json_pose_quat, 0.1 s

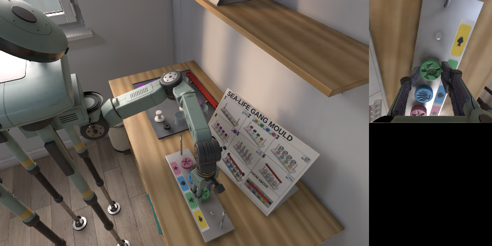R 536 -394 48, 0 0 -100, -97 -23 0, 49. Base. Camera 308 -755 853, 27 64 -72, 92 -40 -1
{"arm": {"position": [0.536, -0.394, 0.048], "rotation": [0.001, 0.784, -0.621, 0.001], "gripper": 0.049}, "base": [0.000, 0.000, 0.000]}

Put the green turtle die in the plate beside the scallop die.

{"arm": {"position": [0.536, -0.394, 0.044], "gripper": 0.043}}
